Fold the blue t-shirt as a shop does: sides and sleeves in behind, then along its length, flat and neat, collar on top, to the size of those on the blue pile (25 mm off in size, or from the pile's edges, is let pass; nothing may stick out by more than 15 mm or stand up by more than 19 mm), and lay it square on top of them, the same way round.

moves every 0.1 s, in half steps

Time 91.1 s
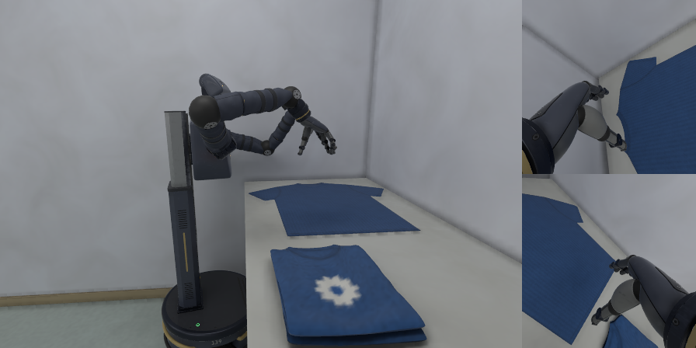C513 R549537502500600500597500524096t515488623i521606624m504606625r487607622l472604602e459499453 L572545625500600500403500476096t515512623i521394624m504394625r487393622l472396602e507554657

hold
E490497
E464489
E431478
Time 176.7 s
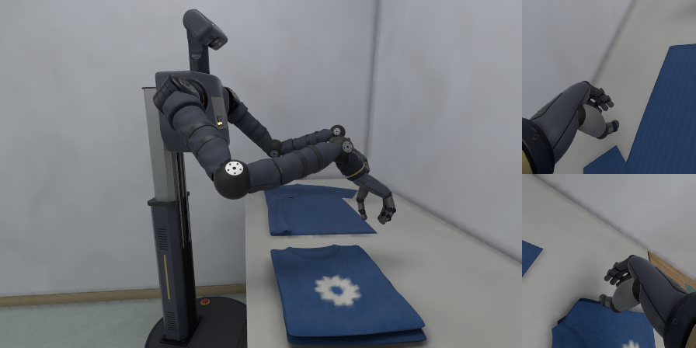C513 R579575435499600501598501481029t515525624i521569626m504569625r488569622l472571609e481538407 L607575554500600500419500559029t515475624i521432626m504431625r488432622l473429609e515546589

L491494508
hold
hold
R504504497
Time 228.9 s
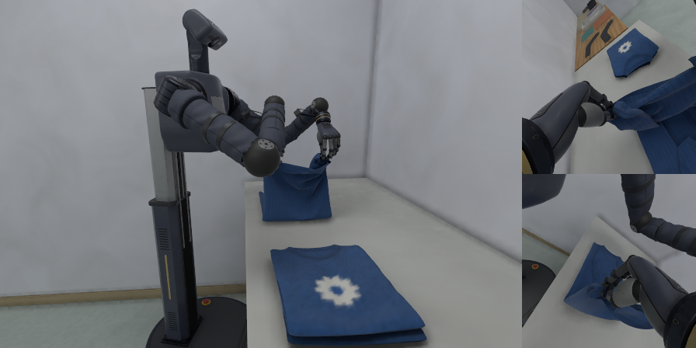C513 R508544514501600500504500600000t515535624i522550626m505551627r488547622l473549609e499528418 L561544517500600499483501599000t516457625i522444627m501449626r487453622l472451609e521537597

R499500496 L498498492 B500500509
R499500494500502500500 L500498490500502500500 B500500511
R501500492500504500500 L499500486500504500500 B500500513
R500500488500504500500 L501500482500504500500 B500500516
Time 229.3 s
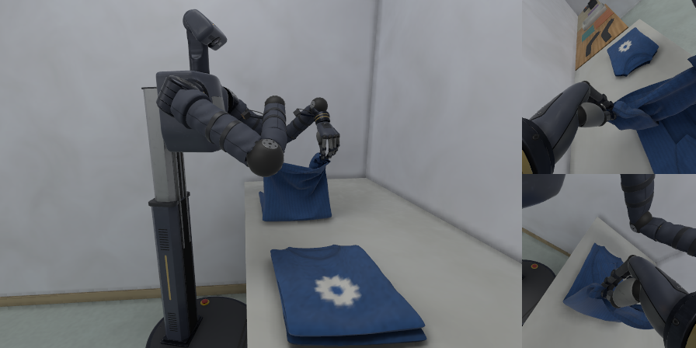C513 R508544515501600500503500600000t515535624i522550626m505551627r488547622l473549609e501528419 L561544519500600499482501598000t516457625i522444627m501449626r487453622l472451609e519537598

R500500486500504500500 L500500478500504500500 B500500518
R500498486500506500500 L500500474500506500500 B500500519
R500498484500508500500 L500500470500508500500 B500500520
R500500480500508500500 L500500466500508500500 B500500521
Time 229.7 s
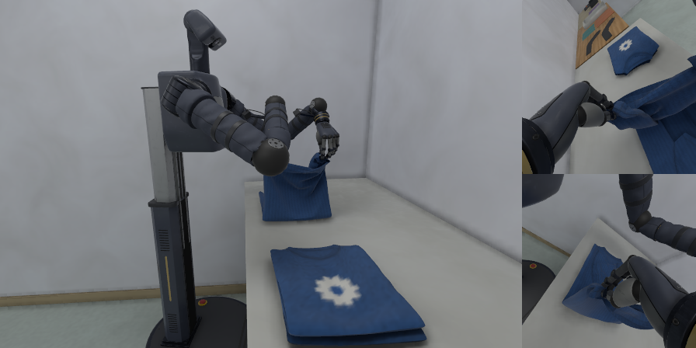C513 R508544516501600500502500600000t515535624i522550626m505551627r488547622l473549609e505528419 L561544521500600500481500598000t516457625i522444627m501449626r487453622l472451609e517536598

R500500478500508500500 L500498464500508500500 B500500523
R500500478500508500500 L501498462500508500500 B500500523
R498500478500508500500 L501500462500508500500 B500500523
R499500476500508500500 L502500460500508498500 B500500523
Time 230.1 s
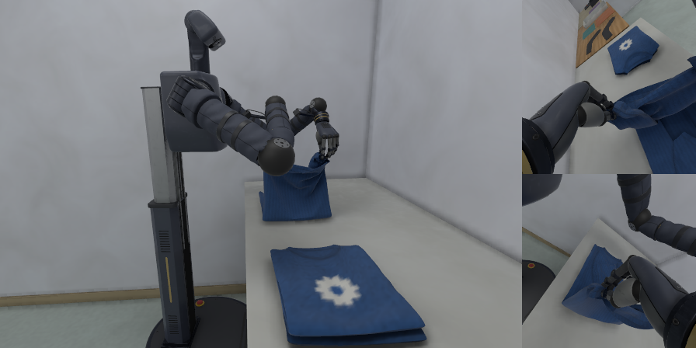C513 R508544517501600500501500600000t515535624i522550626m505551627r488547622l473549609e508527420 L561544522500600500480500598000t516457625i522444627m501449626r487453622l472451609e515535597

R499500476500508500500 L503500460500508498500 B500500524
R500500474500510500500 L501498460500508500500 B500500524
R500500476500510502500 L500498460500510500500 B500500522
R500500476500508502500 L501500458500510500500 B500500521
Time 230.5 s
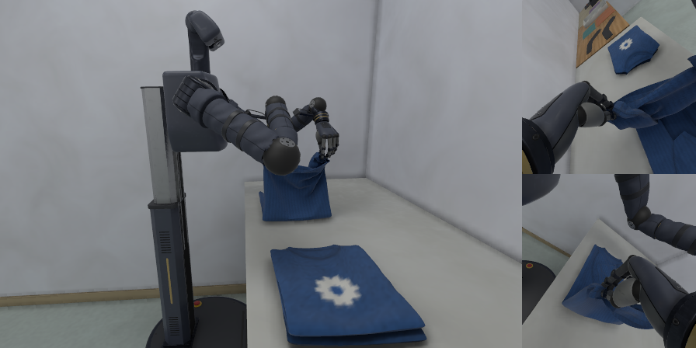C513 R508544517500600500501500600000t515535624i522550626m505551627r488547622l473549609e512527419 L561544522500600500480500598000t516457625i522444627m501449626r487453622l472451609e512534596

R499500476500508500500 L501500458498508500500 B500500520
R499500478500508500500 L502500462498508500500 B500500519
R499498480500508500500 L500498466500508498500 B500500517
R500498480500508500500 L501498468500508498500 B500500515
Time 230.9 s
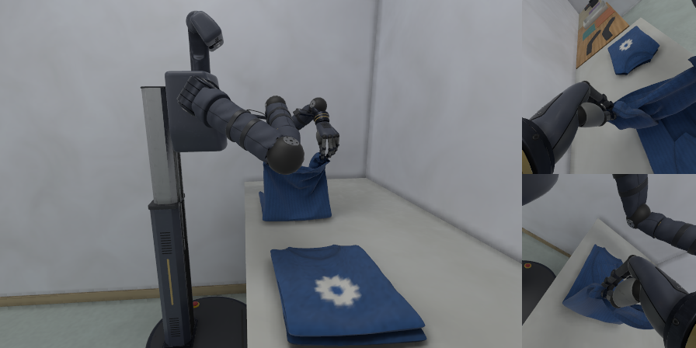C513 R508544516500600500502500600000t515535624i522550626m505551627r488547622l473549609e514526419 L561544521500600500481500598000t516457625i522444627m501449626r487453622l472451609e511533595

R500500482498506500500 L501500470500506500500 B500500513
R500502484498506500500 L501500472500506500500 B500500510
R500500486500506500500 L501500476500506500500 B500500508
R499500488 L500498480 B500500506
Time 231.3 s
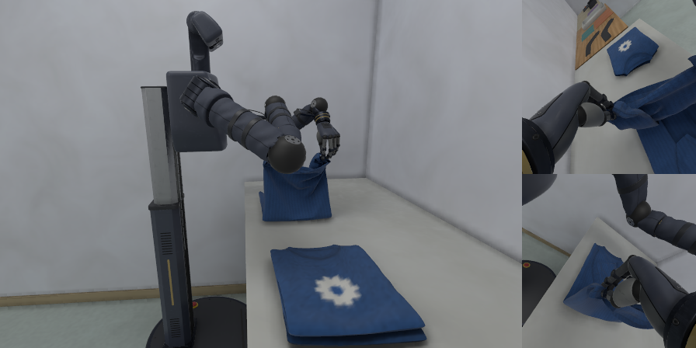C513 R508544515500600500503500600000t515535624i522550626m505551627r488547622l473549609e515526417 L561544519500600500482500598000t516457625i522444627m501449626r487453622l472451609e510532593

R499500490500502500500 L500498484500502500500
R499498494500502500500 L500500488500502500500
R501498496500504500500 L499500490500502500500
R501500496 L499500494500502500500
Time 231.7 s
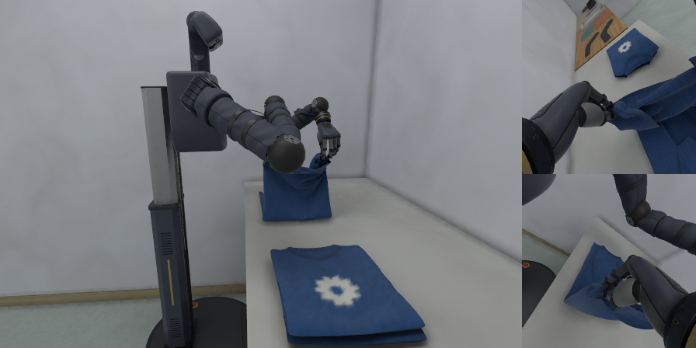C513 R508544514500600500505500600000t515535624i522550626m505551627r488547622l473549609e514525416 L561544517500600500484500599000t516457625i522444627m501449626r487453622l472451609e511532591

hold
hold
hold
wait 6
R498500514498500500500 L498500514498500500500
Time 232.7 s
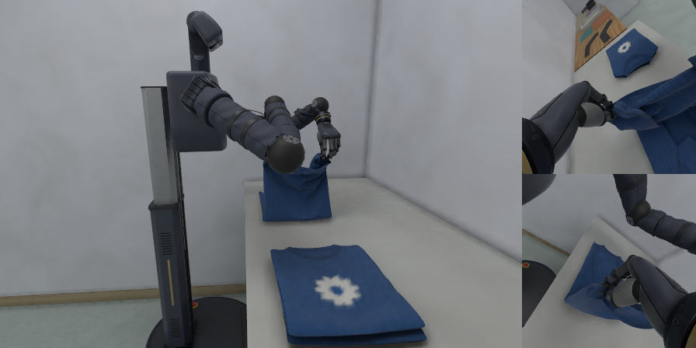C513 R508544514500600500505500600000t515535624i522550626m505551627r488547622l473549609e514525416 L561544517500600500484500599000t516457625i522444627m501449626r487453622l472451609e511532591

R498502530 L498502530
R498504544496500499500 L496504544496500499500
R498506548494500501500 L496506550494500499500
R495506552494500501500 L495508552494500499500
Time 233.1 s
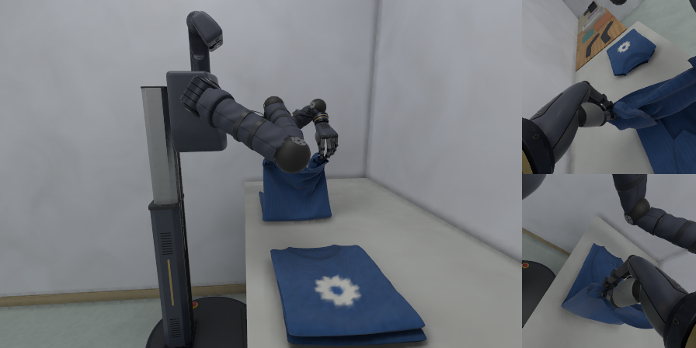C513 R508545520500600498505502600000t515535624i522550626m505551627r488547622l473549609e520527426 L561545523500600498484503599000t516457625i522444627m501449626r487453622l472451609e508534597

R497510554494500499500 L495512552494500499500
R497514556494500499500 L495514554494500499500
R497516558494500499500 L495518558494500499500
R496518562494500501500 L496520562494500499500
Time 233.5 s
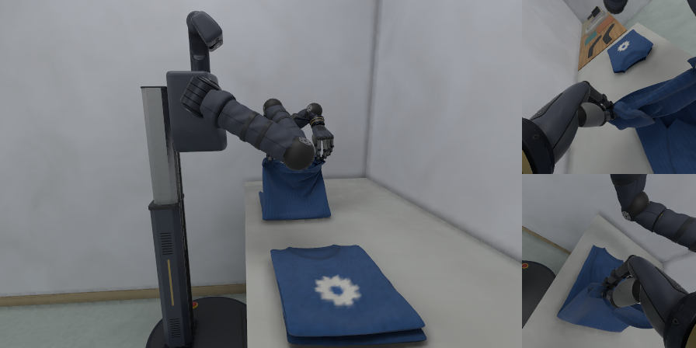C513 R508548532500600493505507600000t515535624i522550626m505551627r488547622l473549609e525529442 L560548535501600493484507598000t516457625i522444627m501449626r487453622l472451609e501537606

R494524562492500501500 L496524564492498499500
R494530562490500499500 L496530564490500499500
R496536564490500499500 L496536564490500499500
R496542562492500501500 L496542562490500499500
